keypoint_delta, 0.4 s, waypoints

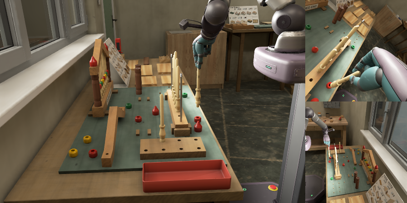R 173 243 1042, -2 100 5, -14 -5 99, 0, tips 15 37 124, 16 57 126, 7 45 63, -10 43 56, -22 42 51. Base. Camera 510, -1 35 94, 100 3 0

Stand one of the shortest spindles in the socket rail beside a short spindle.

R478479658497499502514499501t502514495i502487495r500500500l500500500
